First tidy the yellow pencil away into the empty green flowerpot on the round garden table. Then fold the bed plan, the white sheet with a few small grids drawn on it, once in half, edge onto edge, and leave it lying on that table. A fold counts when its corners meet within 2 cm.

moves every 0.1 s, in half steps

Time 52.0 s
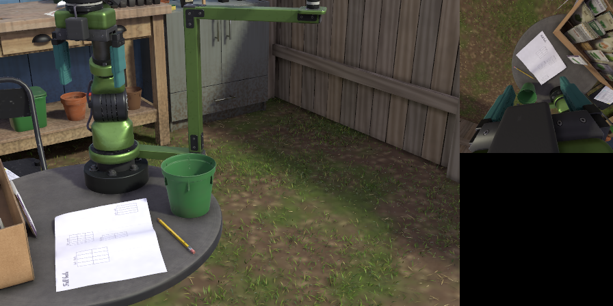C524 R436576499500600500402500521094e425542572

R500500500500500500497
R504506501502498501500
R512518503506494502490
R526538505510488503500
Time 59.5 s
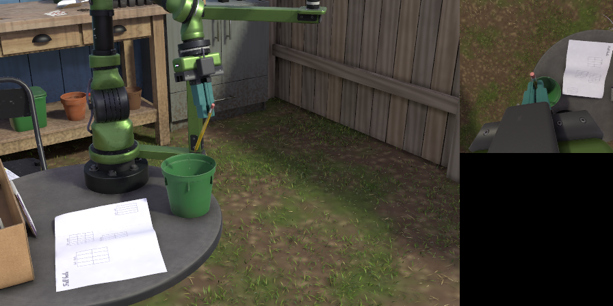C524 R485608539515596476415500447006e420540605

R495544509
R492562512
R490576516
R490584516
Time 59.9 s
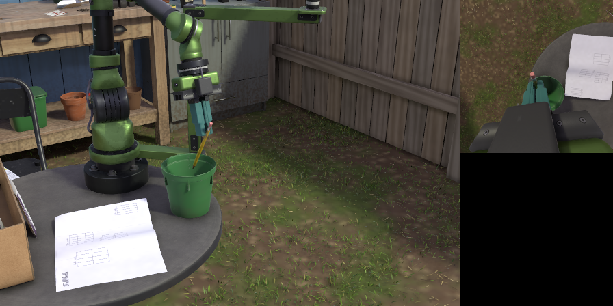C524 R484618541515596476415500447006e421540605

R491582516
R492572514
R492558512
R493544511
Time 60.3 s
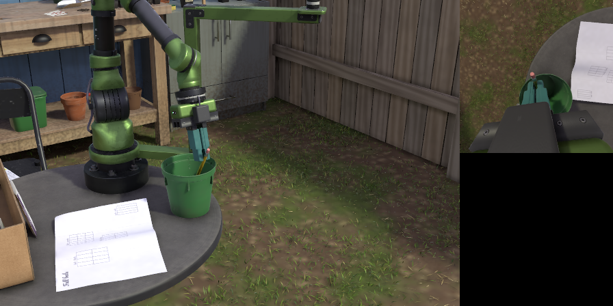C524 R482635544515596476415500447006e423539600

R496534507
R497524505500500500514
R498514501
R500504500
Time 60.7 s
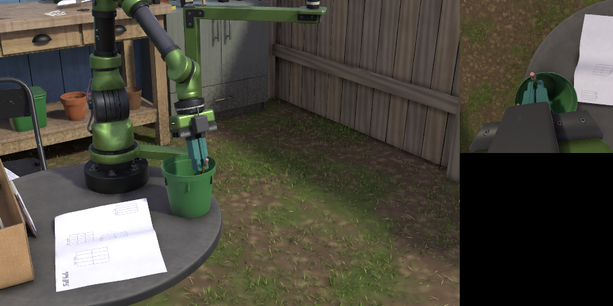C524 R481642546515596476415500447006e424539598

hold
hold
hold
hold
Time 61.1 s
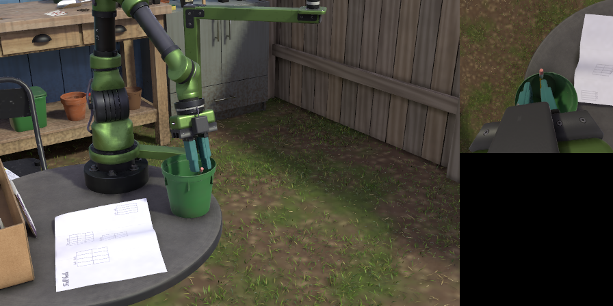C524 R481642546515596476415500447020e424539598

hold
R500486500
R500468500
R499444498500504500500
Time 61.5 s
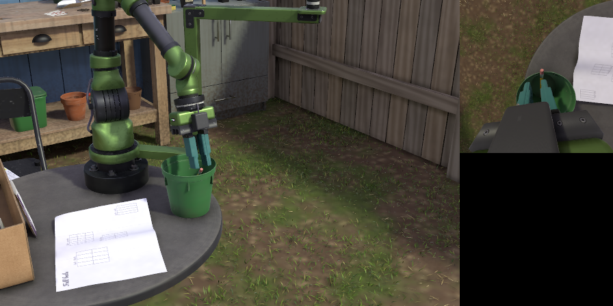C524 R481639546515596476415500447020e423539600

R495430495502512499500
R484444483507532498500
R474470472509554496500
R469490469511566497500
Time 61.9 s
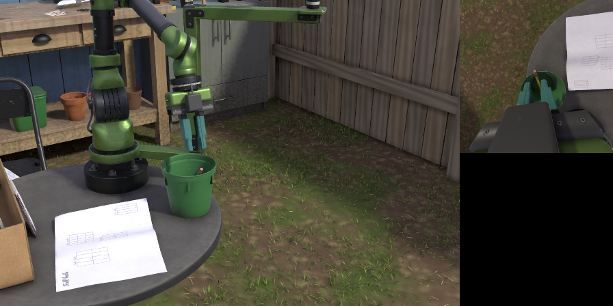C524 R478627542511597477405503468020e421540606

R467502468511568497500
R467506468512568495500
R469504469512566495500
R469504469511566497500
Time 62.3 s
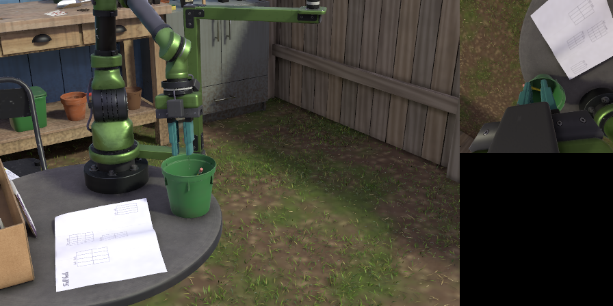C524 R471628535504598482402507519020e424540601

R469504469511568497500
R471504469509568496500
R470504471510566494500
R470506471512566495500
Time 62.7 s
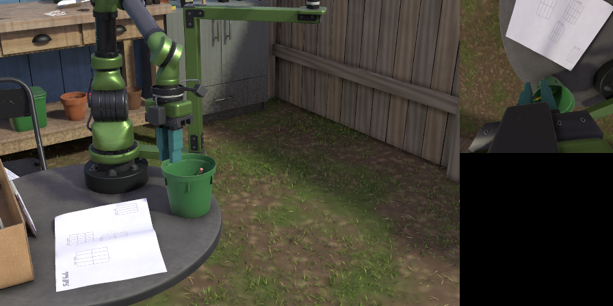C524 R466628530499599488420507560020e425539593

R470504471512566495500
R472504472509562496500
R478504475509554496500
R484502483507540498500
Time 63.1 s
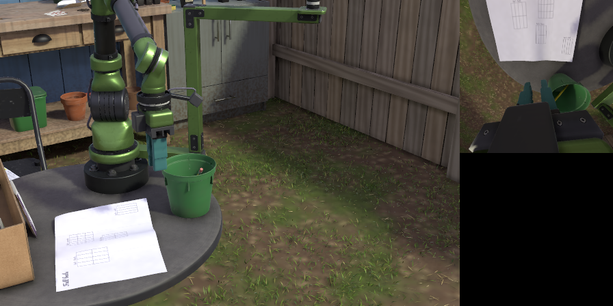C524 R459630523500600498461502592020e425539586

R489500489504526499500
R495502495502512501500
R499500498500504500500
hold
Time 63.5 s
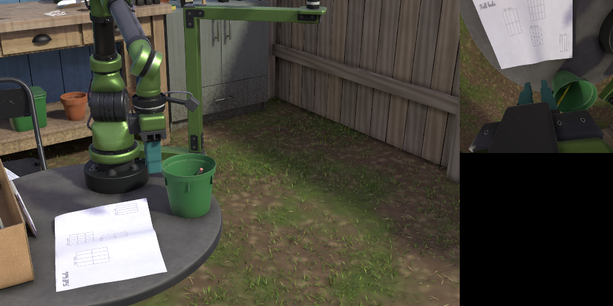C524 R458630521500600500473500596020e425540584

hold
R492510498500500500505
R483522493500500500521
R468540489
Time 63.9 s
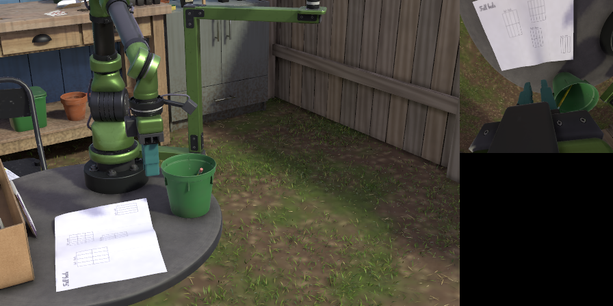C524 R456632521500600500473500596020e425540583

R454554486500498500540
R445566483500498500540
R437576481500500500540
R435580480500500500535
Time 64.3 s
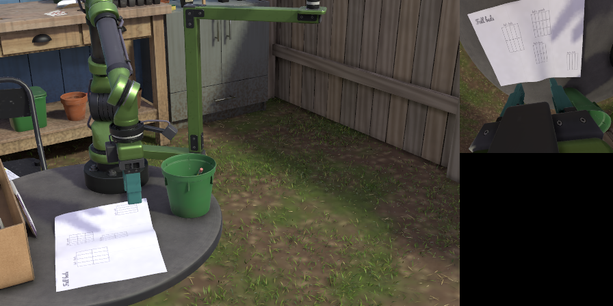C524 R444646517500600501473499596062e423541575

R437576479498498499531
R447570482
R458564487499500502503
R473554493
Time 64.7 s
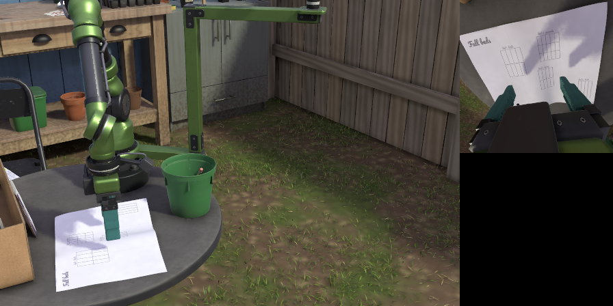C524 R433662513500600500472500596093e419545562

R488542497
R494534498
R496526499
R498514499
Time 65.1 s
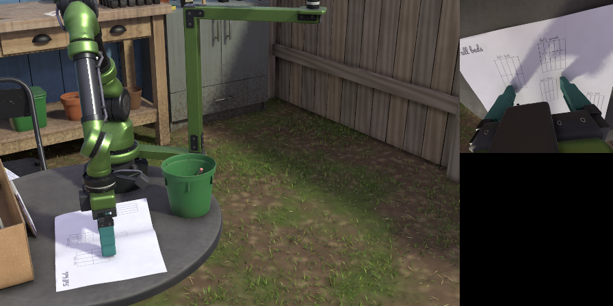C524 R431670513500600500472500596093e419549556

R500504500
hold
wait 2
R500502500
R500504500
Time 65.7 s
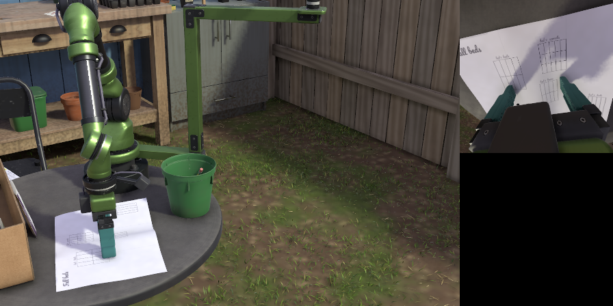C524 R431670513500600500472500596093e419549555

hold
R500502500
R500502500
R500504500500500500493
hold
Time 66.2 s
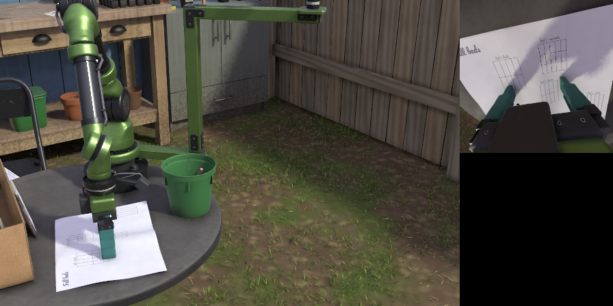C524 R431671512500600500472500596093e419549555

hold
R500504500500500500504
R500504500500500500504
R500504500500500500507
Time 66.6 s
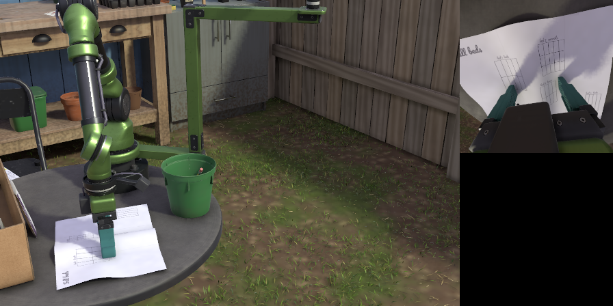C524 R431671512500600500472500596087e419549555

hold
hold
hold
hold
R499504502500500500493
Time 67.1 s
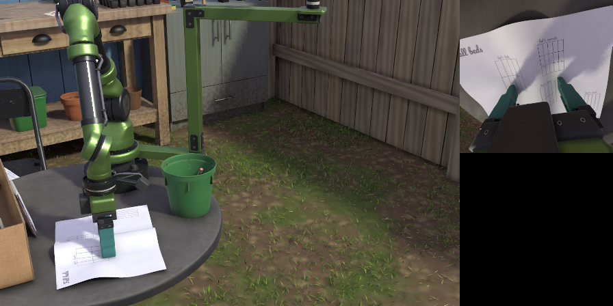C524 R431671512500600500472500596078e419549555

hold
R500506500500500500496
hold
hold
R499504502
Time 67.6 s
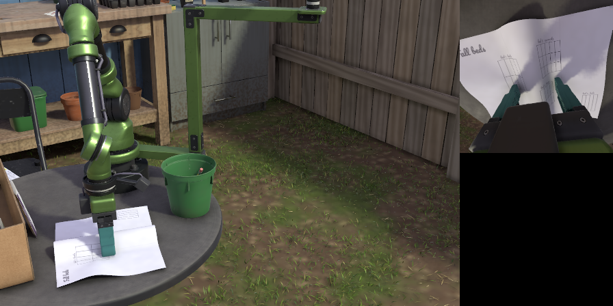C524 R431671512500600500472500596073e419549555

R499504502500500500493
hold
R500504500500500500497
hold
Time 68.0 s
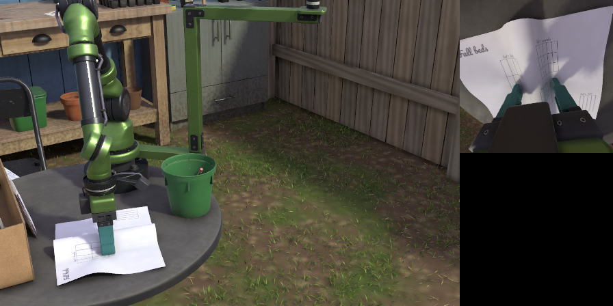C524 R431671512500600500472500596064e419549555

R500506500
hold
R500506500500500500493
hold
R499504502500500500497
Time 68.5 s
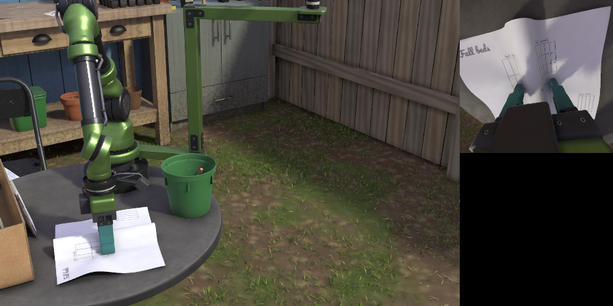C524 R431671512500600500472500596054e419549555

hold
R500506500
hold
R499506502500500500493
hold
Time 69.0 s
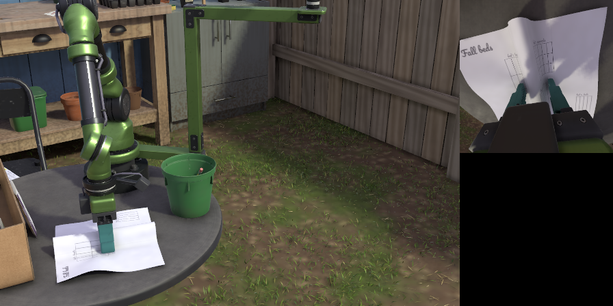C524 R431671512500600500472500596047e419549555

hold
R502504501
hold
R499506502
hold
hold
hold
R499504502
hold
hold
R499506502
hold
hold
hold
hold
R499504502
hold
hold
R500506500
hold
hold
hold
R499504502
hold
hold
R500506500
hold
hold
hold
hold
hold
hold
R499504502
hold
R499506502
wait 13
R499504502
hold
R500506500
hold
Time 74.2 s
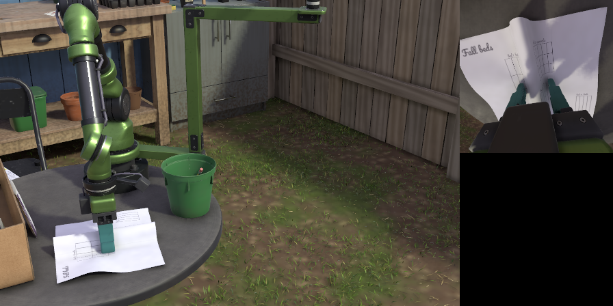C524 R431671512500600500472500596047e419549555

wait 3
R499502502500500500493
R499498502
hold
R500498500500500500504
R500496500500500500504
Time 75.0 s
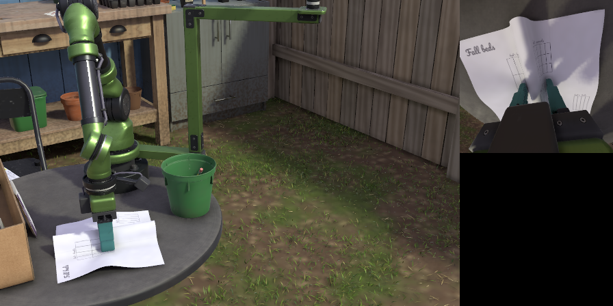C524 R431670513500600500472500596040e419549555

R500494500500500500504
R500492500500500500504
R501492498500500500504
R501490498500500500504
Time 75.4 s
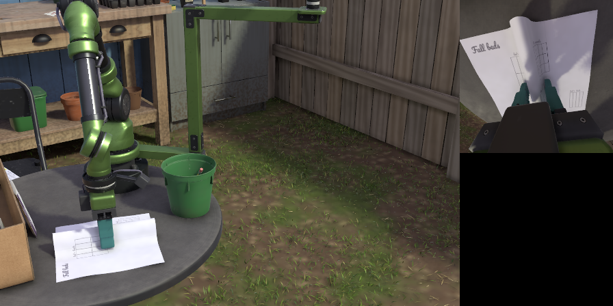C524 R431669513500600500472500596035e419548556

R500486500
R500480500500500500504
R500476500500500500504
R500468500500500500504
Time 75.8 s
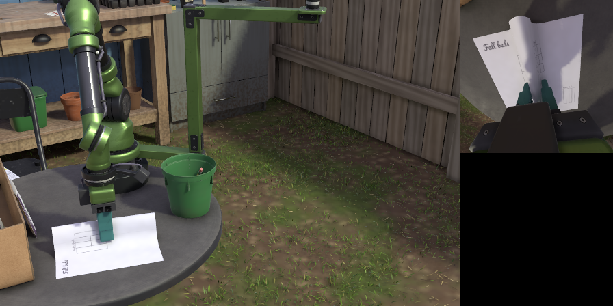C524 R431665512500600500472500596022e419547560

R500462500500500500504
R500456500500500500505
R500452500500500500509
R500452500
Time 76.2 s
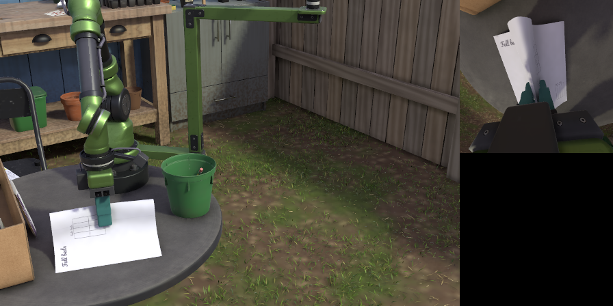C524 R431655513500600500472500596015e420543567

R500454500
R500460500
R500468500
R500478500
